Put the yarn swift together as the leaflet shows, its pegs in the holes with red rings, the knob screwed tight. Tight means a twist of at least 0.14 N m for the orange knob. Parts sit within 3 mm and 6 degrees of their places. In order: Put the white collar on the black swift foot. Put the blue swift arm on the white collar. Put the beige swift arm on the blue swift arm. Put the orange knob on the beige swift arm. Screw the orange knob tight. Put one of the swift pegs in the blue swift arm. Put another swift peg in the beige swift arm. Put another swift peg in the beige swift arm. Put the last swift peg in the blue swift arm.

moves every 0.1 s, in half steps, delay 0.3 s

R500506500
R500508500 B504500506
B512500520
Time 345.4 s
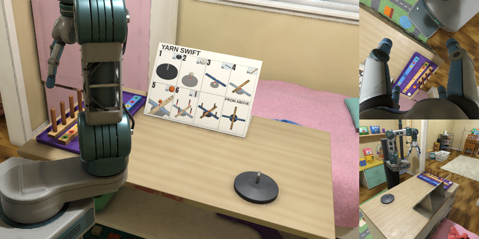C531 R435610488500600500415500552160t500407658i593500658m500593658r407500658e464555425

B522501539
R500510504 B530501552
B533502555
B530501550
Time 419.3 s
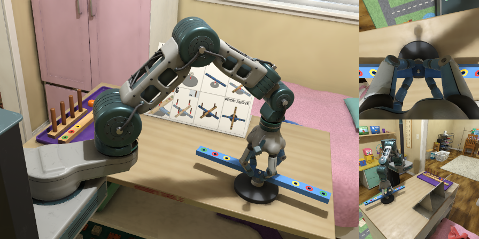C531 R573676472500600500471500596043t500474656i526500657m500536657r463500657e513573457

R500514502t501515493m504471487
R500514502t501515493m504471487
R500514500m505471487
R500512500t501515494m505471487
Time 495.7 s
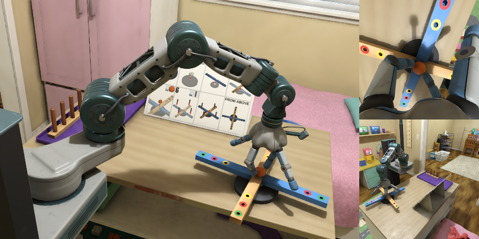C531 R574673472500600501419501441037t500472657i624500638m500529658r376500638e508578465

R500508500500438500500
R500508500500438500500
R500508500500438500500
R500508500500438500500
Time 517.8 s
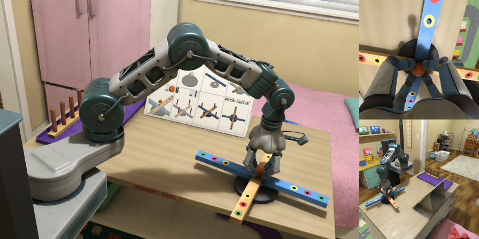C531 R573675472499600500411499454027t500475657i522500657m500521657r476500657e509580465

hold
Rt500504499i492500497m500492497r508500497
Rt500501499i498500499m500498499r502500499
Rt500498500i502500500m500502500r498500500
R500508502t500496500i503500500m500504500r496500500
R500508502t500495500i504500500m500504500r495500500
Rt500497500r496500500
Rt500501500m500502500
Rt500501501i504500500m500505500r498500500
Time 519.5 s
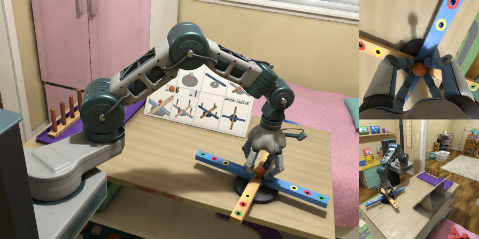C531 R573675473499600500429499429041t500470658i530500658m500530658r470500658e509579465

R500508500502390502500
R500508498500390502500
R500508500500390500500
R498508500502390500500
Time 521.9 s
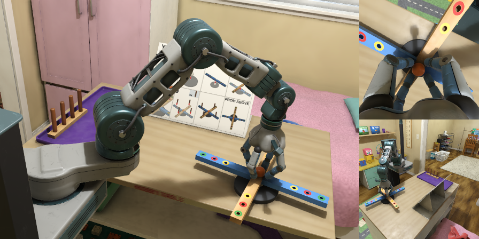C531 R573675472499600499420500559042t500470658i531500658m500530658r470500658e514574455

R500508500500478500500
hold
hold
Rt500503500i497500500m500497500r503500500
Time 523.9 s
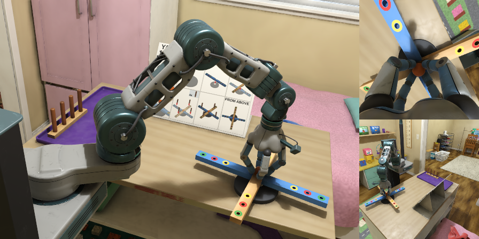C531 R573675472500600500401500514027t500477658i523500658m500522657r477500658e515574453

R498506500498580500500
R498506500498594500500
R500506500500604500500
R500506500500610500500
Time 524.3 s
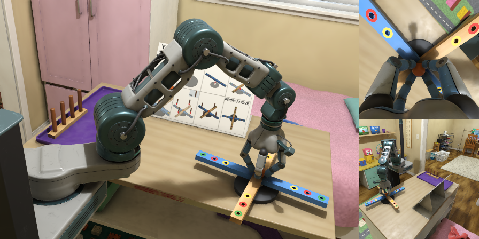C531 R573675472500600500410500544027t500476657i522500658m500522657r477500658e514573454

R500506500500610500500
R500506500500610500500
R498506498500610500500
R498506498498610500500
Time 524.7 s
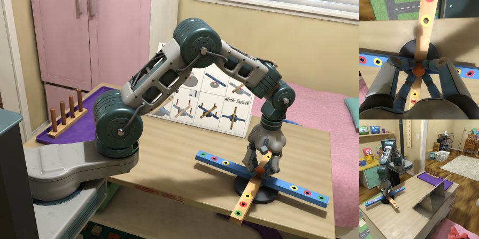C531 R573675473500600500467500594027t500477657i522500658m500522657r477500658e514574457

R498506500498610500500
R498506500500610500500
R498506500500610500500
R498506500500610500500
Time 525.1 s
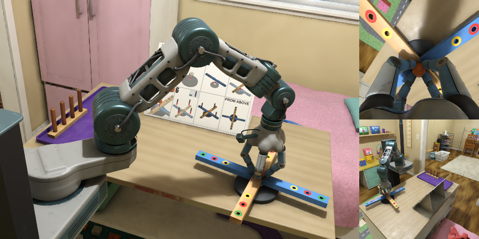C531 R573675473500600499546501589027t500477657i522500658m500522657r477500658e513574459

R498506500500610500500
R498506500500610500500
R498506500498610500500
R498506500498608500500
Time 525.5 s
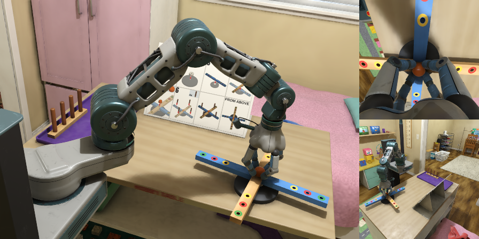C531 R574675473500600500597500526027t500477657i522500658m500523657r477500658e512575461

R498506500500608500500
R496506498500610500500
R496506498500610500500
R496506500498610500500i486499493m499488494r514499494
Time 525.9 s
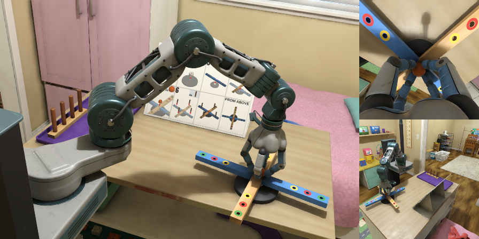C531 R574675472499600499585500448027t500477657i523500658m500523657r477500658e511576463

R496506500498610500500
R496506500500610500500
R496504500500610500500
R498504500498606500500t500508497i486499494m499488495r513499494
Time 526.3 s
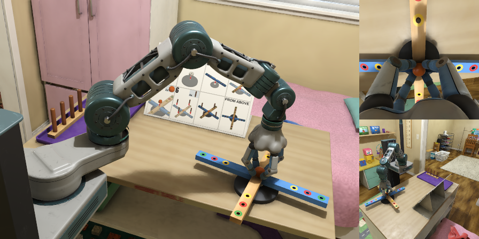C531 R574675472499600499520500402027t500477657i523500658m500522657r477500658e511578464

R498506500498600500500i486499493m499488495r513499494
R498504500498586500500i486499494m499488495r514499494
R500504502500568500500i486499494m499488495r514499494
R500504502500548498500i486499494m499488495r514499494
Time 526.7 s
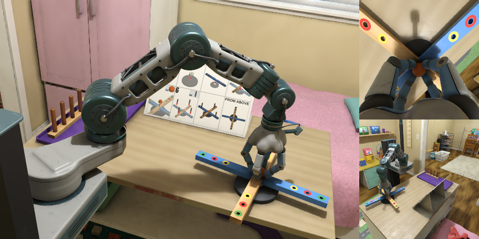C531 R573675472499600500443499418027t500477657i523500658m500522657r477500658e510579465

R500504502500530498500i486499494r514499494
R500504502500514500500i486499494r514499494
Ri486498493m499488494r514498494
Ri486498493m499488494r514498494
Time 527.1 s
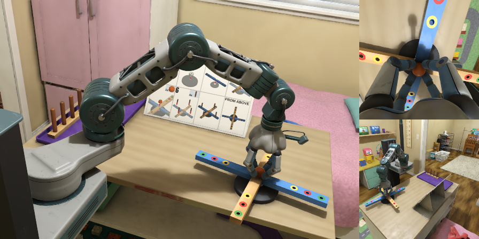C531 R573675472500600500413500452027t500476658i523500658m500522657r477500658e509580466

Ri486498493m499488494r514498494
Ri487499494m499489495r512499494
Rt500503499i494499498m500495498r506499498
Rt500499500i501500500m500501500r499500500
Rt500497500i503500500m500503500r497500500
Rt500495500i504500500m500504500r495500500
Rt500493499i507500499m500507499r493500499
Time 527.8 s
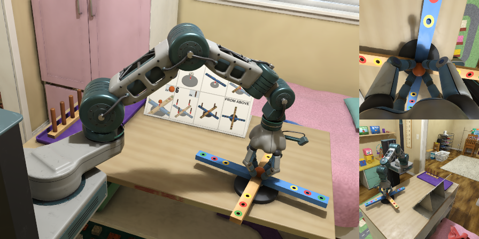C531 R573675472499600500411499455028t500476658i523500658m500523658r477500658e509580466

Rt500496500m500505500r495500500
Ri504500500
Ri501500500r499500500
R500508500500488500500
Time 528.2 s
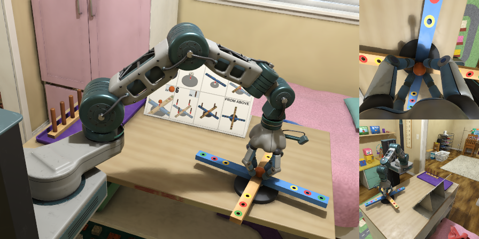C531 R573675473499600500411500455039t500470657i529500658m500528657r471500658e509580466

R500508500500468500500
R500508498500442500500
R498508498500420500500
R498508498500406500500
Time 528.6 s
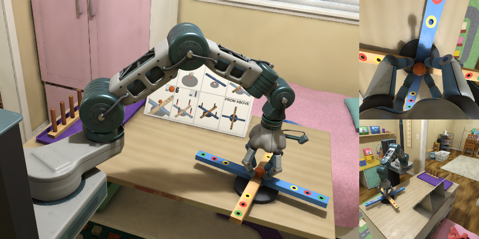C531 R573675473499600500414500449042t500470658i531500658m500530658r469500658e509580466

R500508500500396500500
R500508500500392500500
R500508500502390502500
R498508500502390502500
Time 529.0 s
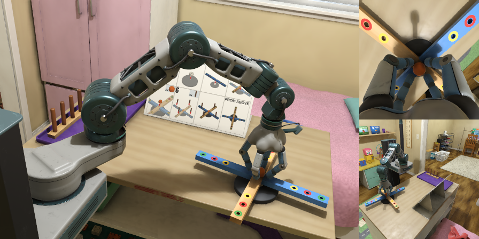C531 R573675472500600500460499409042t500470658i531500658m500530658r469500658e509579465

R498508500500390500500
R500508500500390500500
R500508500500390500500
R500508498502392500500
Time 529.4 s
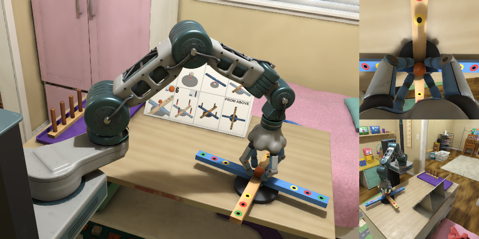C531 R573675472499600500539500408042t500470658i531500658m500530658r469500658e510577464

R500506500502390502500
R500506502500390502500
R502508502500392500500
R500508500500392500500
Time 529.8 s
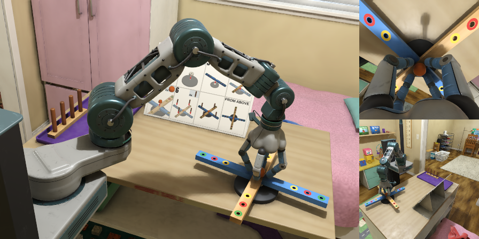C531 R573675472500600500594500466042t500470658i531500658m500530658r469500658e511576462

R500508498500390500500
R500510500502390502500
R500508502502390502500
R500508500500390500500
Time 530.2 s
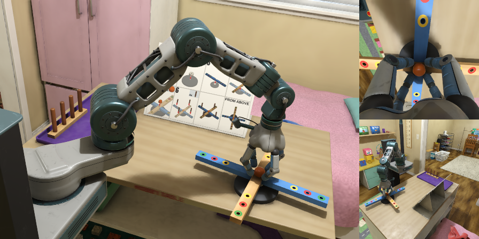C531 R573675472500600499589501545042t500470658i531500658m500530658r469500658e512575461

R500508500500390500500
R500508500500392500500
R500506500502392500500
R500506500502390500500
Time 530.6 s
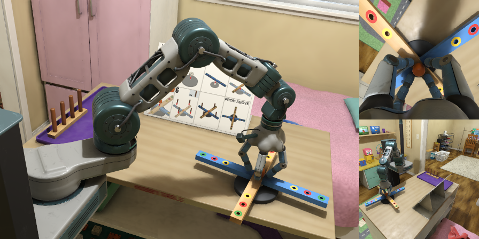C531 R573675472499600499527501596042t500470658i531500658m500530658r469500658e513574459

R500508498500390500500
R500510500500394500500
R500508502500400500500
R498508500500414500500
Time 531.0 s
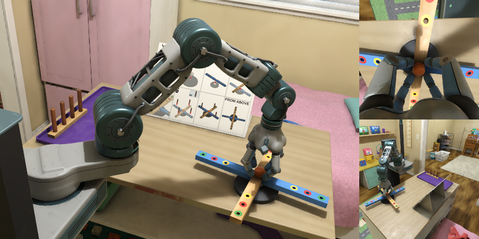C531 R573675472499600500448500586042t500470658i531500658m500530658r469500658e514574456

R498508500500432500500
R500508500502452500500
R500506500502470500500
R500506500500486500500
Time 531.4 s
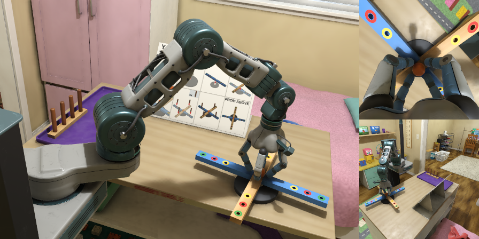C531 R573675472500600499406500533042t500470658i531500658m500530658r469500658e514574455

hold
R500508500
R500508500500500500500
Rt500503500i497500500m500497500r503500500
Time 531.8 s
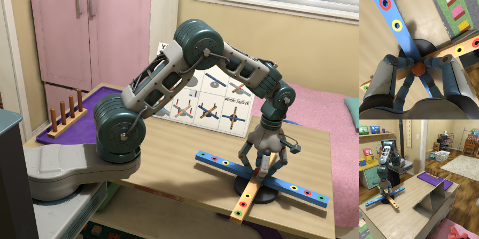C531 R573675473500600500401500514042t500470658i531500658m500530658r469500658e515574454

R500508500t500505500i494500500m500495500r506500500
Rt500505500m500495500
Rt500505500i494500500m500495500r506500500
Rt500505500i494500500m500495500r506500500
Rt500501500i494500500m500495500r506500500
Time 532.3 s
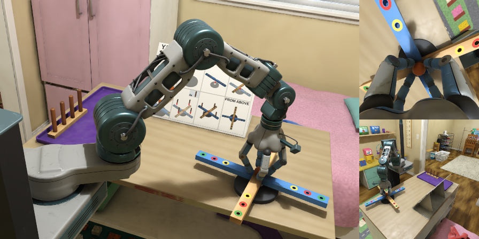C531 R573675473500600500401500513035t500473658i528500658m500527658r473500658e515574454

Ri499500499m500497499r501500499
Rt500505498i494500497m500495498r506500497
Rt500509497i489500495m500491496r510500495
Rt500511495i486500493m500488494r514500493
Ri486500494m500488494r514500494
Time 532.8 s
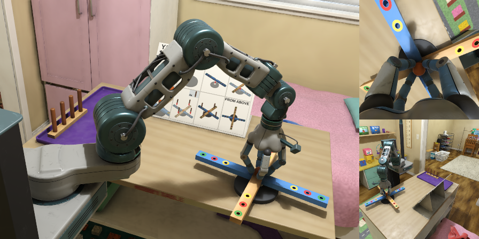C531 R573675472500600500401500514030t500475658i524500658m500523658r476500658e515574454

Rt500509496
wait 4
R498506500
hold
hold
R498506500500520500500
R498506498500542500500
R498506498500566500500
R498506498500584500500
R498506500498598500500
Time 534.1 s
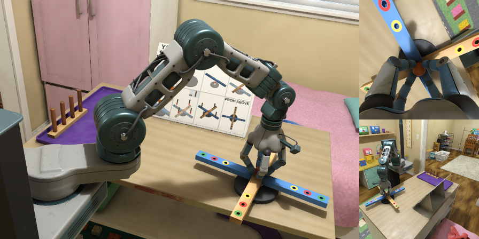C531 R573675472500600500402500519027t500476657i523500658m500522657r477500658e515574454

R498506500498608500500
R498506500500612500500
R496506500500612500500
R496508498500610500500
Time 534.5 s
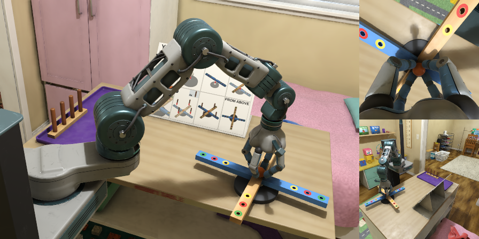C531 R573675473500600500429500570027t500476657i523500658m500522657r477500658e514574456

R496508498500610502500
R496506498500610502500
R496506498498612502500
R496506498498612500500
